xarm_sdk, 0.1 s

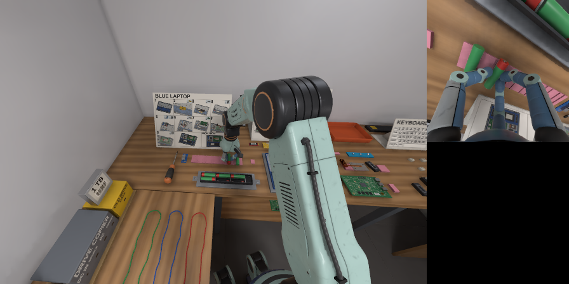R 505 -71 23, 1 0 -100, 41 91 0, 11, tips 0 -19 146, 7 9 142, -7 9 141. Base. Camera 53 181 637, 67 -25 -70, -35 -94 0
arm.set_servo_cartesian([504.5, -71.3, 22.7, 179.7, 0.3, 155.6])
arm.set_gripper_position(69)
arm.move_thumb(0.0, -19.0, 145.5)
arm.move_index(6.9, 8.6, 141.5)
arm.move_middle(-7.0, 8.7, 141.4)
base.move(0.0, 0.0, 0.0)

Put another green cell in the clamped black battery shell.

arm.set_servo_cartesian([504.5, -71.3, 22.8, 179.7, 0.3, 155.6])
arm.set_gripper_position(0)
arm.move_thumb(0.0, -3.3, 138.9)
arm.move_index(-0.9, -0.7, 136.1)
arm.move_middle(1.5, -0.4, 136.0)
